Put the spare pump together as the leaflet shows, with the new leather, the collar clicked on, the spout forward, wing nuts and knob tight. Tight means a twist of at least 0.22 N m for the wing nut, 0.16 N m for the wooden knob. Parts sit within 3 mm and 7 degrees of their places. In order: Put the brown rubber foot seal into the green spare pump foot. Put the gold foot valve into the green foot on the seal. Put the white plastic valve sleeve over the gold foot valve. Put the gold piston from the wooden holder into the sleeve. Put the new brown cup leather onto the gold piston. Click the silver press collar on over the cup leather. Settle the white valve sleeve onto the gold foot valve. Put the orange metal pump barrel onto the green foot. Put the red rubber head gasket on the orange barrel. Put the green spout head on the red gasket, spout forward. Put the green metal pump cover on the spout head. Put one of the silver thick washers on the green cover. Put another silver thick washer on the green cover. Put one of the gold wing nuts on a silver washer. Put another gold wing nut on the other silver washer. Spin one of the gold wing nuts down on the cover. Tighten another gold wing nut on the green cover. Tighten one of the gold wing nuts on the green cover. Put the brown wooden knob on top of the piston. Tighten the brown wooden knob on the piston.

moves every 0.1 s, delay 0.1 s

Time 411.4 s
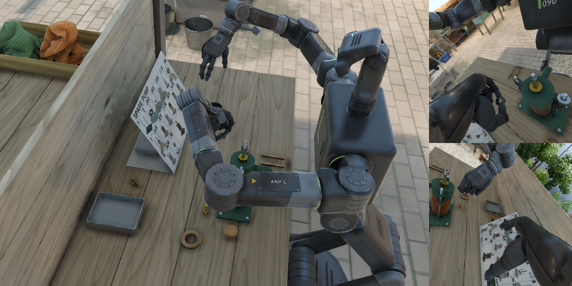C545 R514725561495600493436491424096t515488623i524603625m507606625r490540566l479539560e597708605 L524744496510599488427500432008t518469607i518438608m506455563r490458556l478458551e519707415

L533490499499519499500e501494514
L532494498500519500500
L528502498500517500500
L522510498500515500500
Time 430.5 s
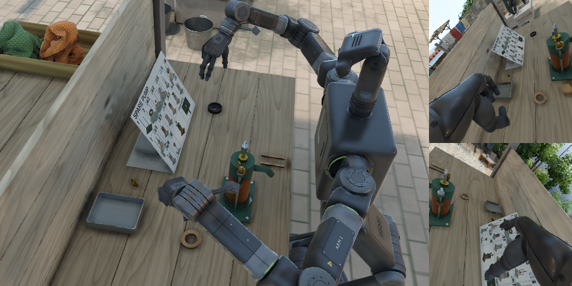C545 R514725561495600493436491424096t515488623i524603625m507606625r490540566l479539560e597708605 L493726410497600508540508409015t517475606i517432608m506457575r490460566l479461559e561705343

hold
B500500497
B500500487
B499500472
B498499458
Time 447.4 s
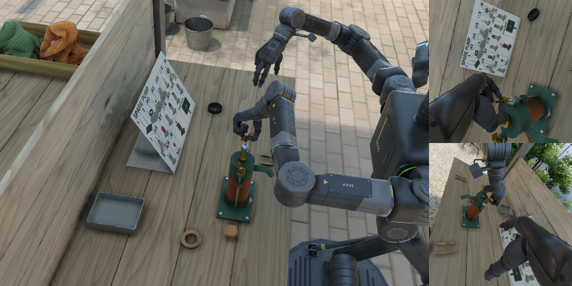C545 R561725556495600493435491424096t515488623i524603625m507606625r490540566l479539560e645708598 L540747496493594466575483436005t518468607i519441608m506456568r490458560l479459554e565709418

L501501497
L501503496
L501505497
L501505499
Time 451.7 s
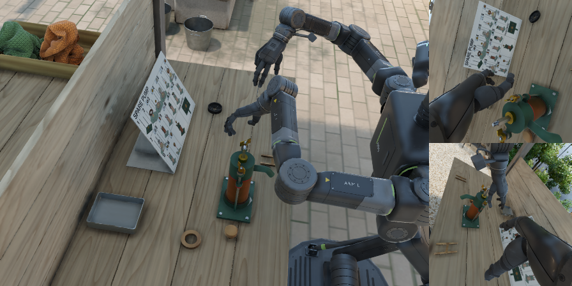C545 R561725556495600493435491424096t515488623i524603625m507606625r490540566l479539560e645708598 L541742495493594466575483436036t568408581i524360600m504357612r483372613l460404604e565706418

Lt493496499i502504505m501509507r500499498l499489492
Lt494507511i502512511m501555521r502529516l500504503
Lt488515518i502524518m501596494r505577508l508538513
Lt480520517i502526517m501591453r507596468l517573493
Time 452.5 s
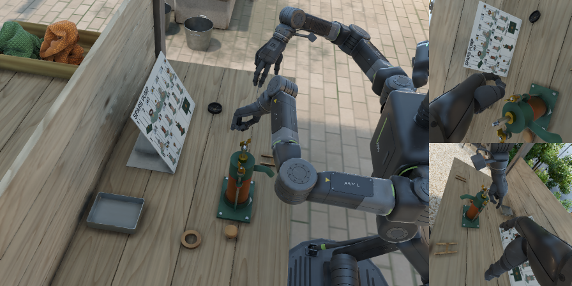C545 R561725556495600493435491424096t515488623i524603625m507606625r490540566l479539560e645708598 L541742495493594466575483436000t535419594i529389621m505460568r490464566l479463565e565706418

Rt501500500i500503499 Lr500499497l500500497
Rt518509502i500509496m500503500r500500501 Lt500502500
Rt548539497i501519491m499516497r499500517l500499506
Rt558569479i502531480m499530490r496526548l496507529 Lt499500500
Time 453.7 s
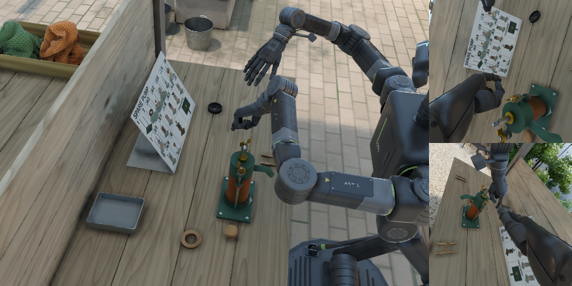C545 R561725556495600493435491424022t559600579i527638603m504635616r483632609l460616592e645708598 L541742495493594466575483436000t533422594i529390622m505460564r490462559l478463555e565706418

Rt478484510i501483510m500445443r505432443l516431460
Ri500489506m500487459r502477451l517467453
Rt493497501i500493503l505495471
Rt499498500m500500494r500500495l499500491
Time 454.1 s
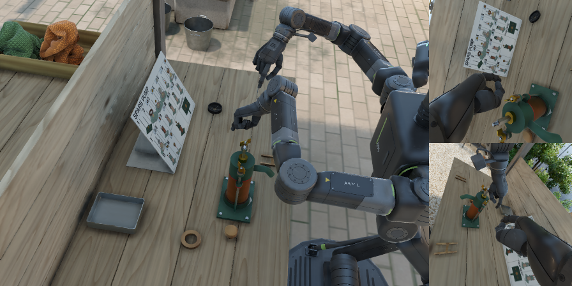C545 R561725556495600493435491424000t534580595i529614619m505540570r490537567l479537564e645708598 L541742495493594466575483436000t533422594i529390622m505460564r490462559l478463555e565706418

Rt500498501r500500498l499501497 L500498497
Rt500498500r500501496l500501499 L500496493502503500500
L499492486505507500500
L497488476508511500500
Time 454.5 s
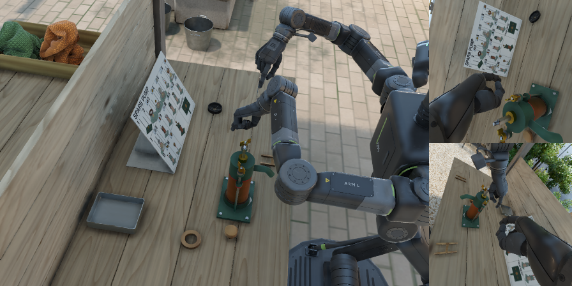C545 R561726556495600493435491424000t533578595i529610621m505540564r490538560l478538555e645708598 L540741494492594468573484434000t533422594i529390622m505460564r490462559l478463555e564706414

L495484467510513499500
L493484459511514497500
L492485453511515497500
L492488450511516496500e513512439
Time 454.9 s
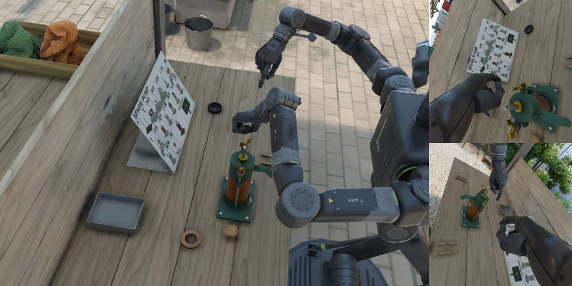C545 R561725555495600493435491424000t533578594i529610621m505540564r490538558l478538555e645708598 L538736483489597481562492422000t533422594i529390622m505460564r490462559l478463555e565709398

L492491447511516496500e518512441
L492493446511515495500
L492497446510515495500
L495508450509514495500
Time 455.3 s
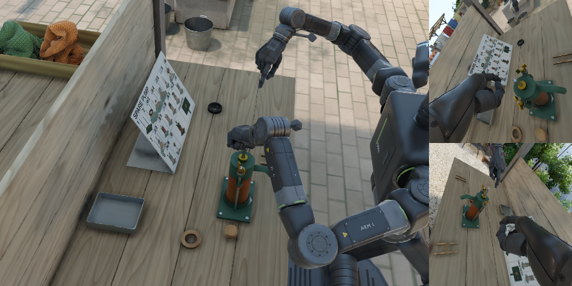C545 R561725555495600493435491424000t533578594i529610621m505540564r490538558l478538555e645708598 L535732460492600500541504409000t533422594i529390622m505460564r490462559l478463555e574716369

L498519459508513495500
L500527479
L500527497
L501518505500501500500
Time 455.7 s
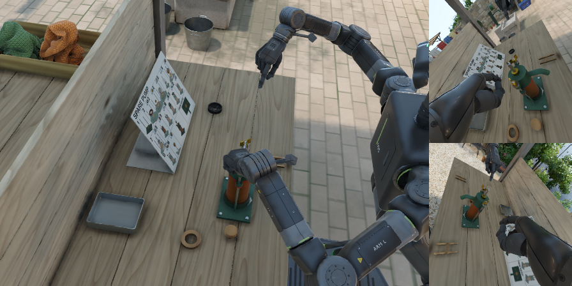C545 R561725555495600493435491424000t533578594i529610621m505540564r490538558l478538555e645708598 L534739447498599510528510404000t533422594i529390622m505460564r490462559l478463554e581722361

hold
L501500500500500500500
hold
hold
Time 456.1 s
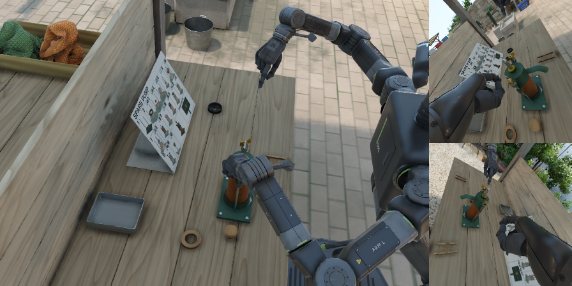C545 R561725555495600493435491424000t533578594i529610621m505540564r490538558l478538555e645708598 L534744449498599510527510404000t533422594i529390622m505460564r490462559l478463554e581724361

R497500488500499500500
R491502477500498500500
R486505465500497500500
R483506458500496501500
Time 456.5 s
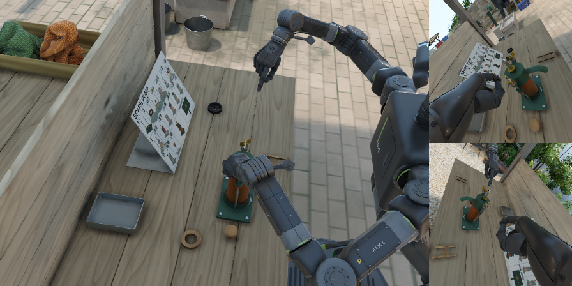C545 R558727548495600492437491423000t533578594i529610622m505540564r490538558l478538555e640709597 L534743449498599510527510404000t533422594i529390622m505460564r490462559l478463554e581724361

R481506453499496501500
R480505451499496501500
R479506450500496501500e463500483
R480509449500497501500e464500481
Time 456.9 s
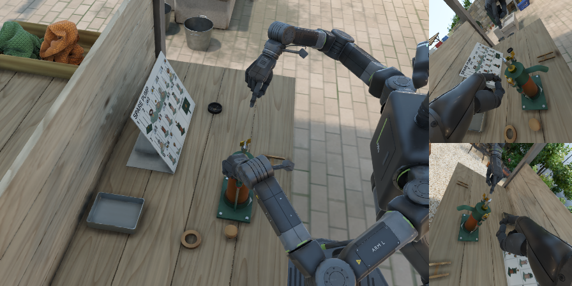C545 R551729531495600491441490420000t533578594i529610622m505540564r490538558l478538555e629710593 L534744449498599510527510404000t533422594i529390622m505460564r490462559l478463554e581724361

R483518456499497501500e471505483
R488527467499497501500
R495532485
R501528499
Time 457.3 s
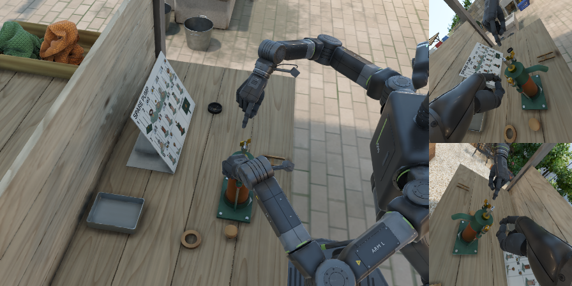C545 R544738515495599491445490417000t533578594i529610622m505540564r490538558l478538555e617712586 L534744448498599510527510404000t533422594i529390622m505460564r490462559l478463554e581724361

R503517504
hold
R501499500
hold
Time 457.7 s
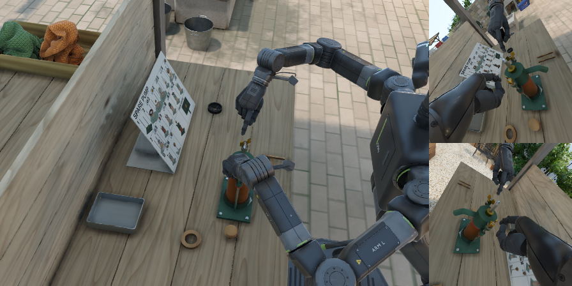C545 R545744515495599491445489417000t533578594i529610622m505540564r490538558l478538555e618716586 L534743449498599510527510404000t533422594i529390622m505460564r490462559l478463554e581724361

hold
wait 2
R501499501
hold
hold
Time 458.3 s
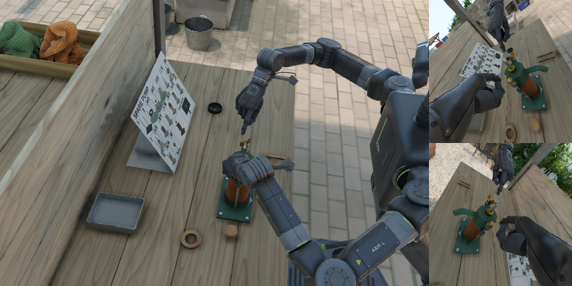C545 R544744516495599491445489417000t533578594i529610622m505540564r490538558l478538555e618716586 L534744449498599510527510404000t533422594i529390622m505460564r490462559l478463554e581724361

hold
R502501499 L501501500
R503503499 L501503500
R503507499 L501507500
R502510499 L501509499
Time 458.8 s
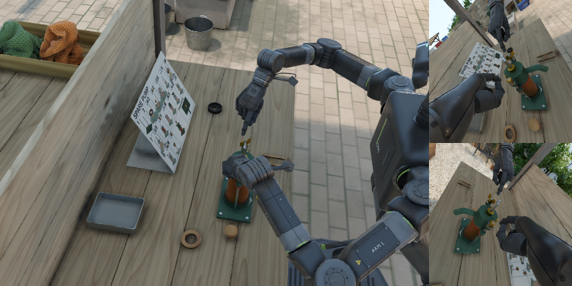C545 R545745516495599491445489417000t533578594i529610622m505540564r490538558l478538555e619716586 L534745449498599510527510404000t533422594i529390622m505460564r490462559l478463554e581725361

R501511499 L501511499
R500509500 L501510499
R500506500 L501507500
R502504501 L501504501
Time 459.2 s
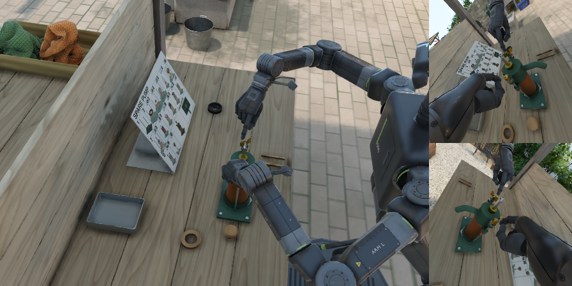C545 R545750515495599491445489417000t533578594i529610622m505540564r490538558l478538555e619718587 L534749448498599510527510404000t533422594i529390622m505460564r490462559l478463554e582727360

R508502502 L500502507
R514500504 L499500514
R518499500 L502499518
R518499494 L508498517e494497508
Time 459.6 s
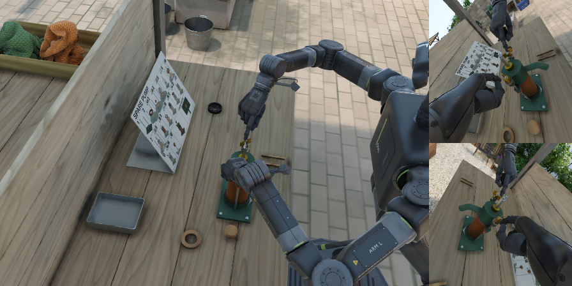C545 R548751516495599491445489417000t533578594i529610622m505540564r490538558l478538555e622719588 L533750452498599510527510404000t533422594i529390622m505460564r490462559l478463554e581728363

R514499486 L515499511
R508499480i501501500 L520499504
R499498478 L521500495
R492498480i502502499 L519500488i503499499
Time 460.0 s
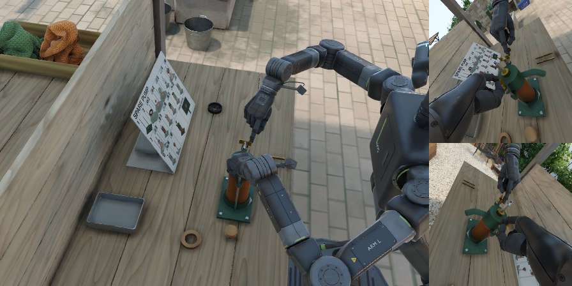C545 R552751511495599491444489418000t533578594i528608622m505540564r490538558l478538555e623719589 L539750456498599510528510404000t533422594i527390622m505460564r490462559l478463554e580727363

R485498487 L512500482i503500499
R481499494i501503498e484499489 L505500478i503502500
R480499503i500505498e488497492 L496500478i502503501
R481499509500500500500i499506498 L490500481i501503501
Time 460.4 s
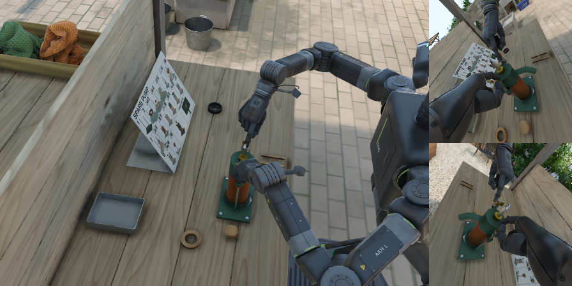C545 R546751507495599491445489417000t533578594i530606622m505540564r490538558l478538555e616719584 L543750449498599510527510404000t533422594i531386619m505460564r490462559l478463554e585727357

R487499516 L483500488i499503501
R494499520 L480499495i498503502
R503500522i497500500 L480498505i498503502
R511500520i497498501 L483498512i497503502
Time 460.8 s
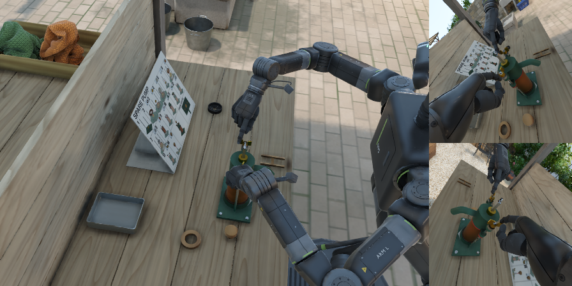C545 R542751514495599491445489417000t533578594i530615619m505540564r490538558l478538555e617719585 L535751445498599510527510404000t533422594i531391622m505460564r490462559l478463554e584727358

R517500513 L490498518i497500500
R520500506 L497499521
R521499497i500495502 L507499520i499498499
R520499490i500494502 L513499517
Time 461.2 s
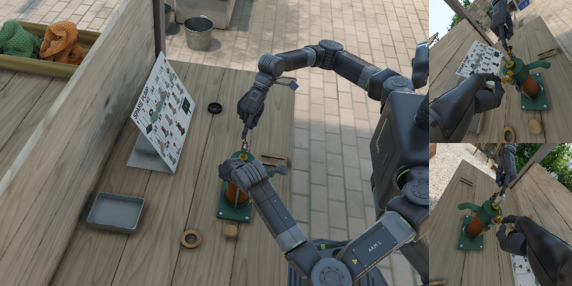C545 R548751517495599491445489417000t533578594i527615619m505540564r490538558l478538555e622719588 L532751452498599510527510404000t533422594i528392622m505460564r490462559l478463554e580727363

R515499483i501494502 L518498510i501499500
R508500478i502495502 L521499504
R499499477 L521499495
R492499479i503499500e482498489 L518499488
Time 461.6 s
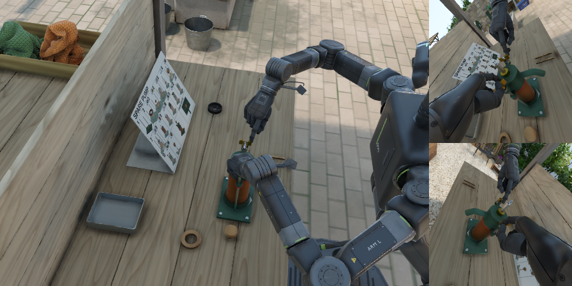C545 R552751511495599491444489418000t533578594i527606623m505540564r490538558l478538555e623719589 L539751456498600510527510404000t533422594i529390622m505460564r490462559l478463554e580728364

R485499486i503502499 L512499482
R481499492i502503499 L506500478i501501500
R481499501i501504499 L497500478i500502501
R483498509i500505499 L489500482i499504501e505495492
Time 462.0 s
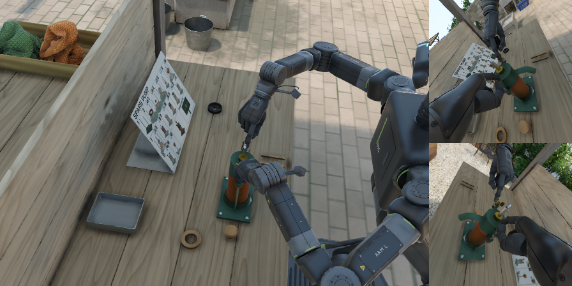C545 R546751506495599491445490417000t533578594i530604623m505540564r490538558l478538555e616719584 L543750449498599510527510404000t533422594i530387620m505460564r490462559l478463554e585728358

R488499517i499506498 L482499489
R494499521i499506498 L480499497i498505502
R502499523i498504499 L481499506
R510499521i497501500 L485499513
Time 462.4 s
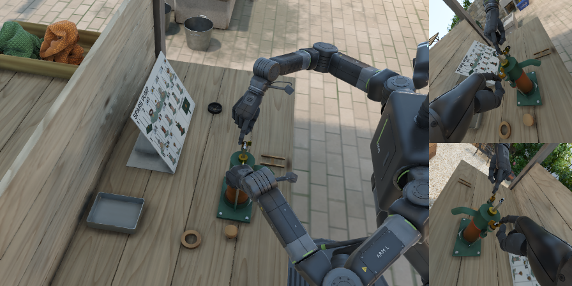C545 R542751513495599491445489417000t533578594i532615619m505540564r490538558l478538555e617719585 L535751446498599510527510404000t533422594i528392622m505460564r490462559l478463554e584727358

R518499514i496498501 L491499518i500499499
R523500507i497495502 L498499520i500498499
R523499498 L506499520
R520499491 L512499517
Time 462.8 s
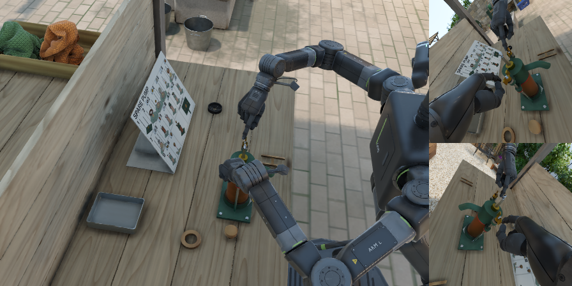C545 R548751517495599491445489417000t533578594i527615619m505540564r490538558l478538555e622719588 L532751452498600510527510404000t533422594i528391621m505460564r490462559l478463554e580727363

R513499484i501494502 L518499510
R507500480e492498496 L521500502
R498500478e486498492 L520500493
R491499480i503500500 L517500487i501500500
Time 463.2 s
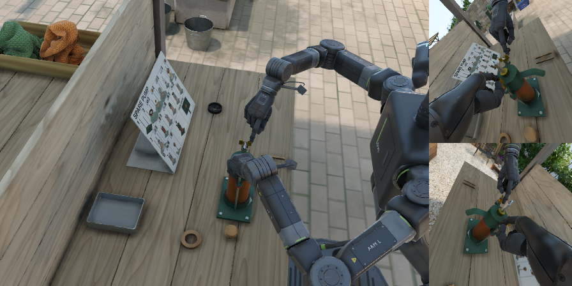C545 R552751510495599491445489417000t533578594i526606622m505540564r490538558l478538555e621718588 L540751456498599510528510404000t533422594i527388621m505460564r490462559l478463554e581728362

R484499487i503502500 L512499482i502502501
R481500494i503504499 L506500479
R481499502 L496500478i502505502
R483499509i500504499 L488500481i500506502
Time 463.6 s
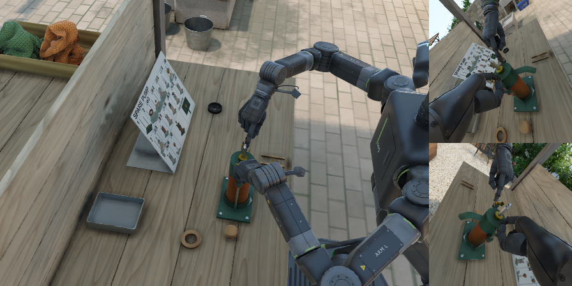C545 R546751507495599491445490417000t533578594i531605623m505540564r490538558l478538555e616719584 L543751449498599510527510404000t533422594i530387620m505460564r490462559l478463554e585727357

R487499517i499505498 L482500488i499506502
R494499521i498504499 L480499495
R503500523i497502499 L481498505
R511500521i497499500 L485498513i499498500
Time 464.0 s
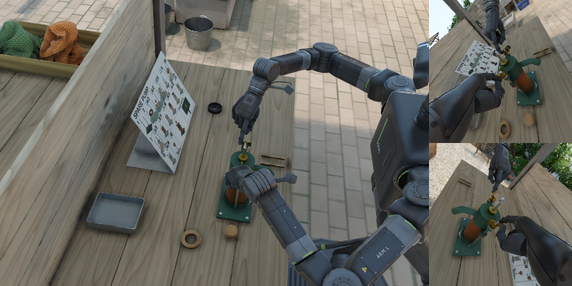C545 R542751513495599491445489417000t533578594i532614620m505540564r490538558l478538555e616719584 L536751445498599510527510404000t533422594i530393622m505460564r490462559l478463554e585727357

R518499515i496496501 L492499519
R521499507i497496502 L498498521i499498499
R522499497 L507498520
R519499490i501496502 L513499517
